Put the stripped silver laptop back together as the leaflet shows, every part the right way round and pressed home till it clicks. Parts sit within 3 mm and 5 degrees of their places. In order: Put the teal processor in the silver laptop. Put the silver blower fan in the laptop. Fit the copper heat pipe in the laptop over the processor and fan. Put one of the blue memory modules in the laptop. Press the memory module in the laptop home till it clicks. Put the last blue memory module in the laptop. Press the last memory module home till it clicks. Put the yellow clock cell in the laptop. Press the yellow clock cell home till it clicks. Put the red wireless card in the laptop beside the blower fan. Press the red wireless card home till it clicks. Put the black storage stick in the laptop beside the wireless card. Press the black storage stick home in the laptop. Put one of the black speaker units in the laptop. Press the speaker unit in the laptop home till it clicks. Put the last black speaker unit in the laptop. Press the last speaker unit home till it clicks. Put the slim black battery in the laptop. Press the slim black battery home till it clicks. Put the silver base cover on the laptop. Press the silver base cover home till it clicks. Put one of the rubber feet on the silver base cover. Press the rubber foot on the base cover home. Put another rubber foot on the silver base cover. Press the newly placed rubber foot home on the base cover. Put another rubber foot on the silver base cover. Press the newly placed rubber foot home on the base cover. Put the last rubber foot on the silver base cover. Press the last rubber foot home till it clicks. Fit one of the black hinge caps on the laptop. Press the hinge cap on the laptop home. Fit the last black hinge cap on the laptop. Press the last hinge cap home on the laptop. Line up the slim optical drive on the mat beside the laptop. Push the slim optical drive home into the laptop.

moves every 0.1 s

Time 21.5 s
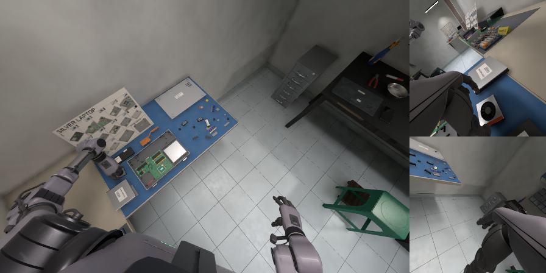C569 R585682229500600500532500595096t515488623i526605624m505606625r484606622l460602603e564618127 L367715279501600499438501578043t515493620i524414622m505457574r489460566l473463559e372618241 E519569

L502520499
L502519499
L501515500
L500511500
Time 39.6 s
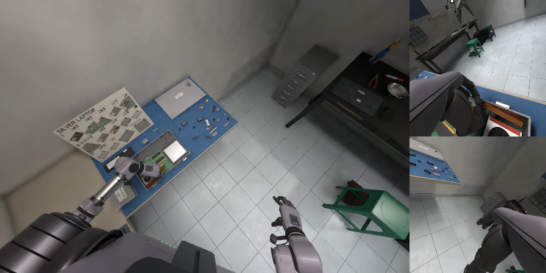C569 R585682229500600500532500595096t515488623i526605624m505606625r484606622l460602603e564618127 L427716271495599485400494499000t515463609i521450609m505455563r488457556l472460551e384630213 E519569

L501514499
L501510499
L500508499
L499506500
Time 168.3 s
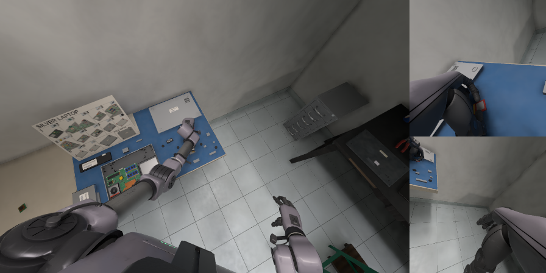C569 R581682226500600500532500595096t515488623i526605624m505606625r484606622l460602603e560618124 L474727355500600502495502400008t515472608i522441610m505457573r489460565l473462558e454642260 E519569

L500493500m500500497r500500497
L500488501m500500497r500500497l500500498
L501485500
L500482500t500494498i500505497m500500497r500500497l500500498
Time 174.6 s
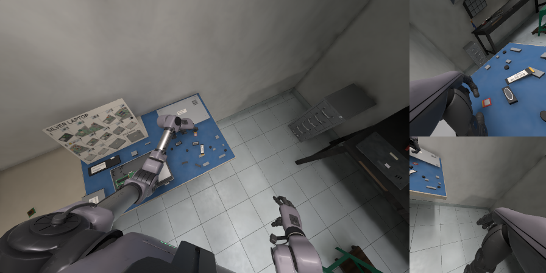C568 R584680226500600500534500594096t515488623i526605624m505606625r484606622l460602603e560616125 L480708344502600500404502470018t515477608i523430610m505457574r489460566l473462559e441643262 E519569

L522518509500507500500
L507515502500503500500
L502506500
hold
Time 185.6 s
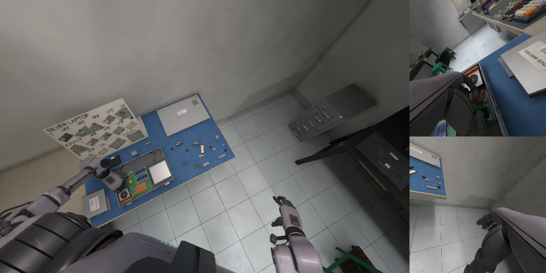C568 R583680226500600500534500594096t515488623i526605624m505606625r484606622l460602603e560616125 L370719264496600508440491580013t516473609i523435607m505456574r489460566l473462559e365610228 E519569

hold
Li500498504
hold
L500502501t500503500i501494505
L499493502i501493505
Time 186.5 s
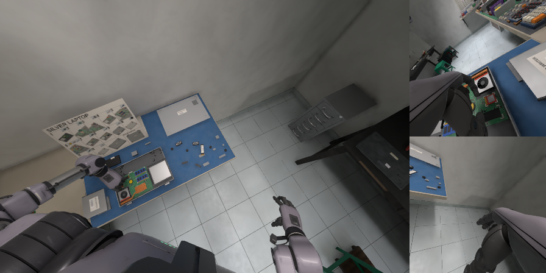C568 R583680226500600500534500594096t515488623i526605624m505606625r484606622l460602603e560616125 L375709266496600508437491577019t516476609i523429611m505456574r489460566l473462559e358598232 E519569

L547491520498488497500
L556498523497486497500
L559499526497485497500
L558500526497484497500
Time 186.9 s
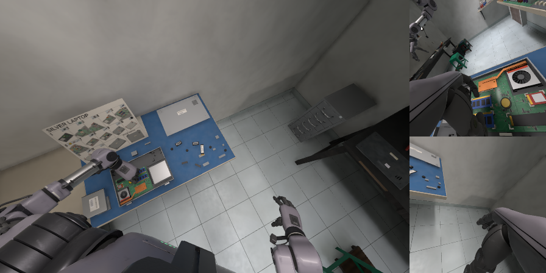C568 R584680226500600500534500594096t515488623i526605624m505606625r484606622l460602603e560616125 L398707276498600504422496563018t516476609i523430610m505456574r489460566l473462559e363607231 E519569

L558500526498484497500
L558501526498484498500
L559500526497485498500
L560500526497485498500
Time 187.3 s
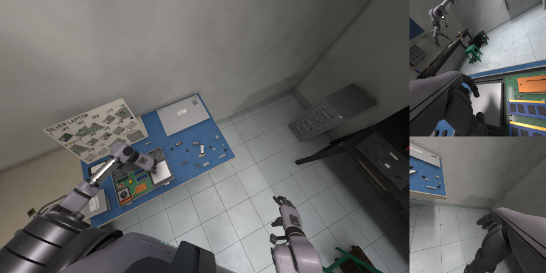C568 R583680226500600500534500594096t515488623i526605624m505606625r484606622l460602603e560616125 L419708284500600500411501546018t516476609i523430610m505456574r489460566l473462559e378625230 E519569

L559500526497484498500
L558500526497484498500
L559500527497484498500
L560500527497484499500
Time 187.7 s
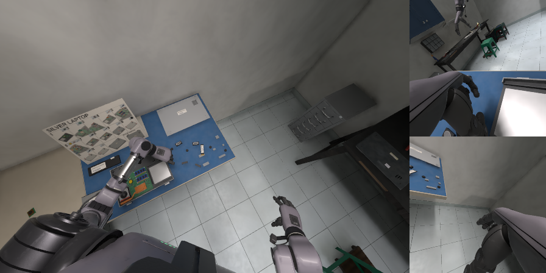C568 R583680226500600500534500594096t515488623i526605624m505606625r484606622l460602603e560616125 L447708296504600495403505522018t516476609i523430610m505456574r489460566l473462559e399640232 E519569

L561500526497484499500
L560499526497484499500
L559499526497484500500
L559500526496484500500
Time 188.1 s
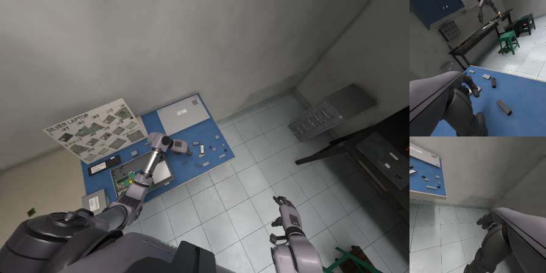C568 R583680226500600500534500594096t515488623i526605624m505606625r484606622l460602603e560616125 L472707306506599490400506499018t516476609i523430610m505456574r489460566l473462559e424648236 E519569

L559500526496485500500
L555501524497486500500
L551503522498487500500
L535511515498490500500
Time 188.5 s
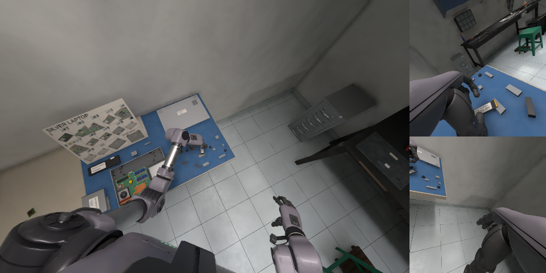C568 R584680226500600500534500594096t515488623i526605624m505606625r484606622l460602603e560616125 L494709315509599486402506479018t516476609i523430610m505456574r489460566l473462559e446648242 E519569

L519517509499494500500
L506514503
hold
hold
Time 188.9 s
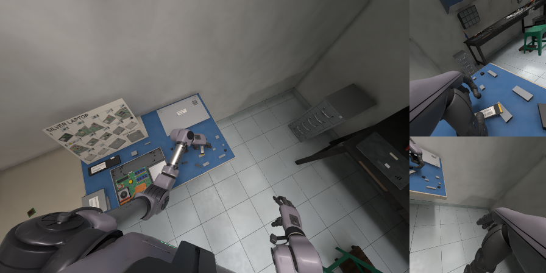C568 R583680226500600500534500594096t515488623i526605624m505606625r484606622l460602603e560616125 L497713316509599486403505476018t516476609i523430610m505456574r489460566l473462559e450647245 E519569

hold
hold
L499510501500501501500
L499520502501501502500
L500523501
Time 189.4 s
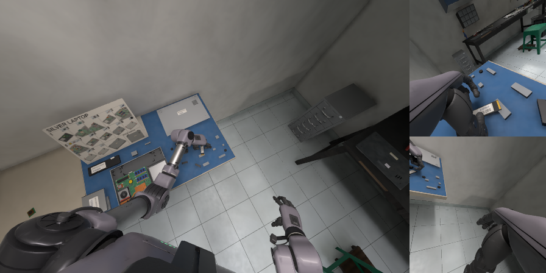C568 R583680226500600500534500594096t515488623i526605624m505606625r484606622l460602603e560616125 L497717317508599486403504477018t516476609i523430610m505456574r489460566l473462559e451647246 E519569

L501519500
L501513499
L500509499
L500504499
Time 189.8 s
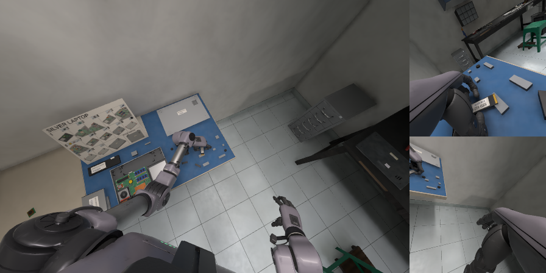C568 R583680226500600500534500594096t515488623i526605624m505606625r484606622l460602603e560616125 L497723316507599487403504477018t516476609i523430610m505456574r489460566l473462559e451646248 E519569

L500502500
hold
hold
Li500502500
Lt500497500i500505500
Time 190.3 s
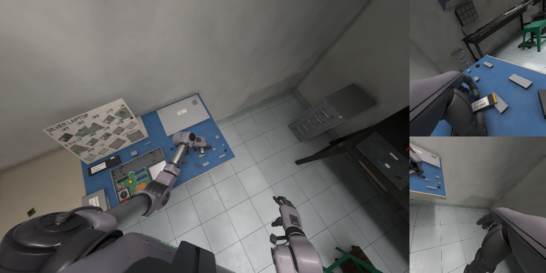C568 R583680226500600500534500594096t515488623i526605624m505606625r484606622l460602603e560616125 L497723316507599487403504477018t516476609i523430610m505456574r489460566l473462559e451646248 E519569

Li500505500
Lt500497500i500505500
Lt500497500i500506500
Li500505500
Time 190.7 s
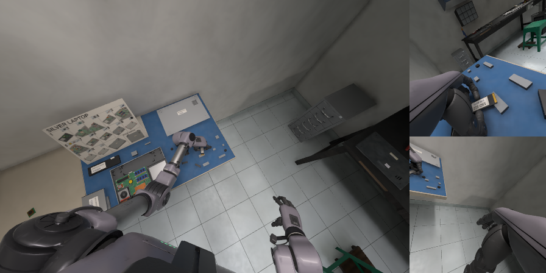C568 R583680226500600500534500594096t515488623i526605624m505606625r484606622l460602603e560616125 L497723316507599487403504477011t516473609i522438610m505456574r489460566l473462559e451646248 E519569

Lt500497500i500506500
Lt500500499i500502499
Lt500498498i500503497m500500498r500500498l500500499
Li500503497m500500497r500500497l500500497
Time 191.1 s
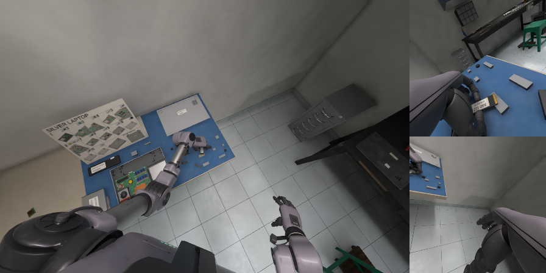C568 R583680226500600500534500594096t515488623i526605624m505606625r484606622l460602603e560616125 L497723316507599487403504477009t515472608i522440610m505456574r489460565l473462559e451646248 E519569

Lt501495498i500505498m500500497r500500497
L500497500m500500497r500500497l500500498
L500494500m500500497r500500497l500500498
L500491500m500500497r500500497l500500498
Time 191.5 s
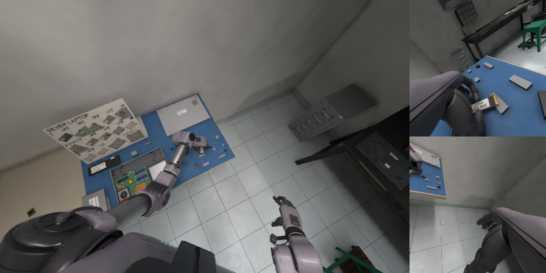C568 R583680226500600500534500594096t515488623i526605624m505606625r484606622l460602603e560616125 L497722316507599487403504477008t515472608i522441609m505456569r489460561l473462556e451646248 E519569

L500487501m500500497r500499497l500500498
L500483500
L500482500m500500497r500499498l500499499
L500489500
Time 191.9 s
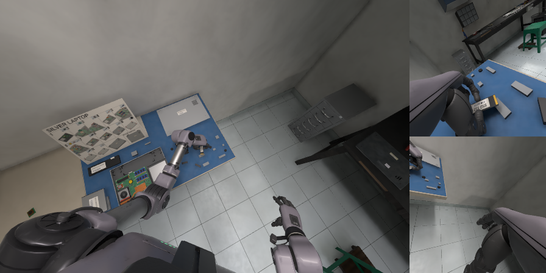C568 R583680226500600500534500594096t515488623i526605624m505606625r484606622l460602603e560616125 L497717317507599487403504477008t515472608i522441610m505456566r488459558l473462554e451647245 E519569

hold
Lm500499499r500499500l500499499
L500500500
L500498500
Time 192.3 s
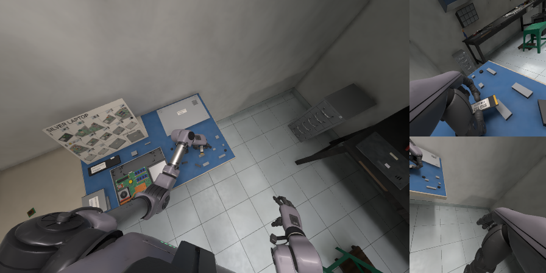C568 R583680226500600500534500594096t515488623i526605624m505606625r484606622l460602603e560616125 L497715317507599487403504477008t515472608i522441610m505455564r488458557l473461553e451647245 E519569

L500490500
L500482500
L500478500
L500479500
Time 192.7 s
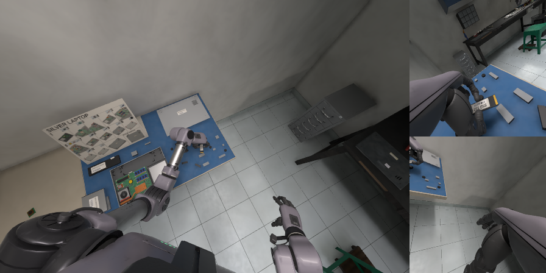C568 R583680226500600500534500594096t515488623i526605624m505606625r484606622l460602603e560616125 L497709317507599487403504477008t515472608i522441610m505455564r488457557l472461552e451647244 E519569

L500487500
L500495500
hold
hold
B499499500
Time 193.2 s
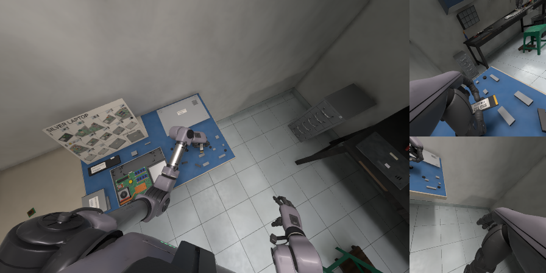C568 R583680226500600500534500594096t515488623i526605624m505606625r484606622l460602603e560616125 L497705317507599487403504477008t515472608i522441610m505455564r488457557l472461552e451647243 E519569

B494494500
B484484500
B472473500
B463464500
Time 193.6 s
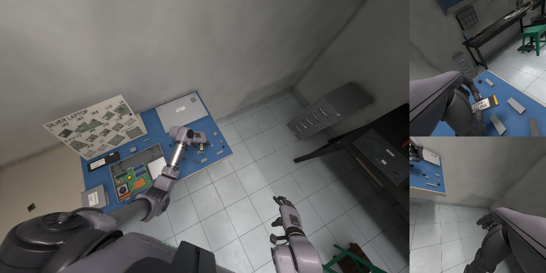C569 R584687226500600500532500595096t515488623i526605624m505606625r484606622l460602603e562623126 L496712314508599487403504475008t515472608i522441610m505455564r488457557l472461552e450654242 E519569

B458459501
B459459501
B463464501
B471472500
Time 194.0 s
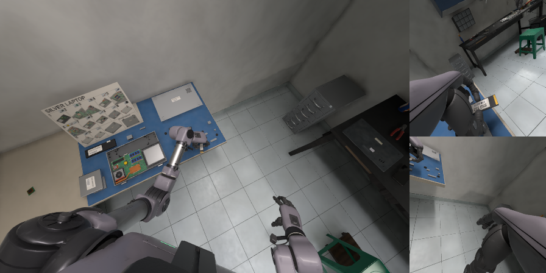C569 R587681227500600500532500595096t515488623i526605624m505606625r484606622l460602603e566617125 L499707315508599487403504475008t515472608i522441610m505455564r488457557l472461552e455648241 E519569

B482483500
hold
hold
hold
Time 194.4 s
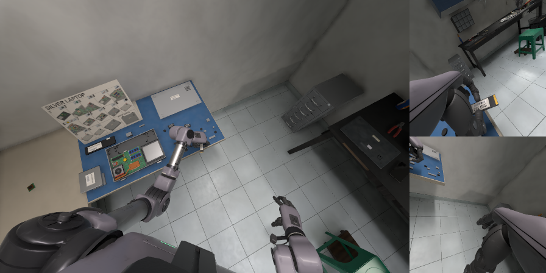C569 R585683220500600500532500595096t515488623i526605624m505606625r484606622l460602603e563619118 L497708309507599488403504475008t515472608i522441610m505455564r488457557l472461552e452650234 E519569

hold
hold
hold
L500500500
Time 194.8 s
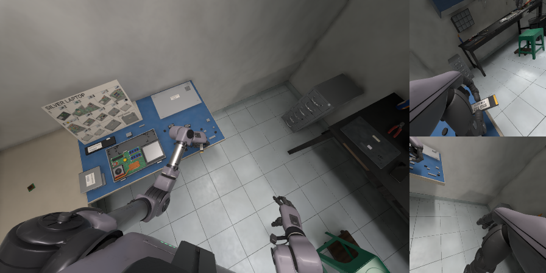C569 R585683220500600500533500595096t515488623i526605624m505606625r484606622l460602603e563619118 L497708309507599487403504475008t515472608i522441610m505455564r488457557l472461552e452650235 E519569

hold
hold
hold
L487500499500495501500
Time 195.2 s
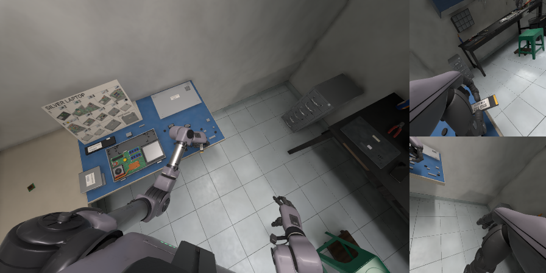C569 R585683220500600500533500595096t515488623i526605624m505606625r484606622l460602603e563619118 L497708309508599487403504475008t515472608i522441610m505455564r488457557l472461552e452650235 E519569

L472500497500489502500
L454502494500482503500
L444502493500477503500
L438502492501475503500
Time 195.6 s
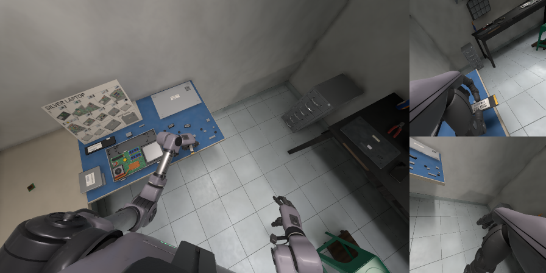C569 R585683220500600500533500595096t515488623i526605624m505606625r484606622l460602603e563619118 L478709307507599489413500450008t515472608i522441610m505455564r488457557l472461552e439652225 E519569

L436501492501474503500
L434501491501473503500
L435501492501473503500
L436502492501473503500
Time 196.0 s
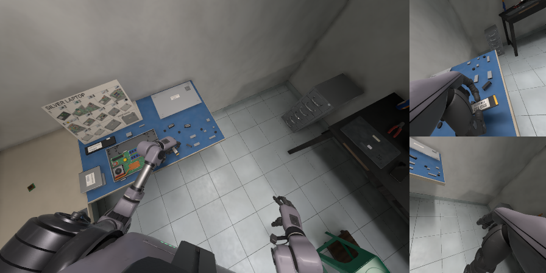C569 R585683220500600500533500595096t515488623i526605624m505606625r484606622l460602603e563619118 L450709304506600493439498421008t516472608i522441610m505455564r488457557l472461552e417649213 E519569

L435502492501473502500
L435502492501474502500
L433502492501473502500
L435502493501473502500
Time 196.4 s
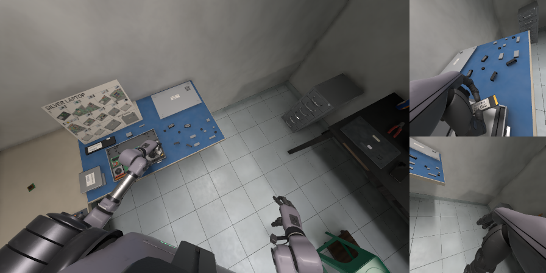C569 R585683220500600500532500595096t515488623i526605624m505606625r484606622l460602603e563619118 L424710301506600496473498404008t516472608i522441610m505455564r488457557l472461552e396639205 E519569

L435502492501473502500
L433502492501472502500
L434502492501473502500
L435502492501473502500
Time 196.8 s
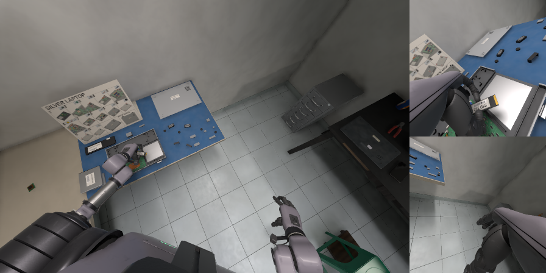C569 R585683220500600500532500595096t515488623i526605624m505606625r484606622l460602603e563619118 L396710298505600499511499401008t516472608i522441610m505455564r488457557l472461552e380627203 E519569

L434503492501472502500
L433503492502472502500
L434503492502472501500
L441505493501475501500
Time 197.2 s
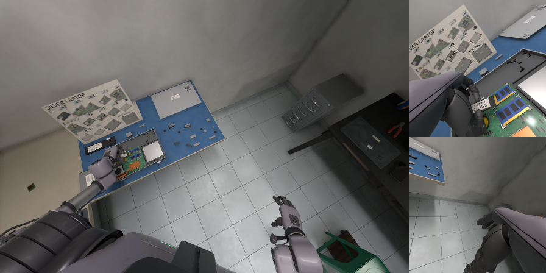C569 R585683220500600500532500595096t515488623i526605624m505606625r484606622l460602603e563619118 L370711295504600503548500412008t516472608i522441610m505455564r488457557l472461552e370616205 E519569

L448510494501478501500
L467518497501486501500
L483523498501493500500
L496517499500498500500
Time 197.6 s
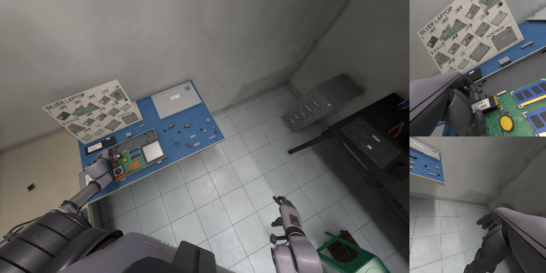C569 R585683220500600500533500595096t515488623i526605624m505606625r484606622l460602603e563619118 L358718294504600505562501422008t516472608i522441610m505455564r488457557l472461552e372620207 E519569

hold
L499501500
hold
L500501500
